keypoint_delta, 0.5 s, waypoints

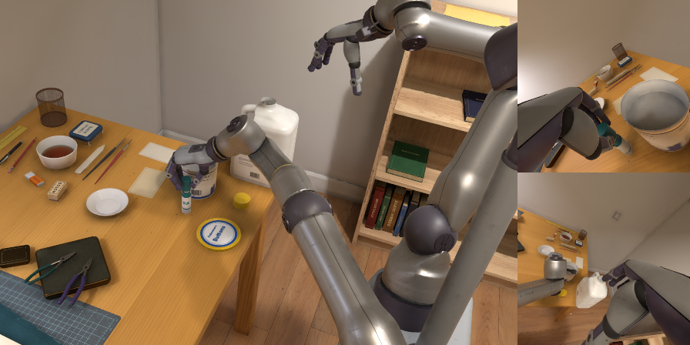R 219 591 1072, 0 100 0, -64 0 77, 106, tips 16 -12 136, 28 115 137, 5 116 138, -18 116 134. L -107 947 1106, -13 99 4, 96 13 -25, 18, tips 17 -34 136, 24 -68 138, 6 -68 138, -13 -63 134. Camera 1054, 5 63 77, 100 -8 0

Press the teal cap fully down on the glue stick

L500527499488498504517502496t501491498i499507498m500503499r500500500
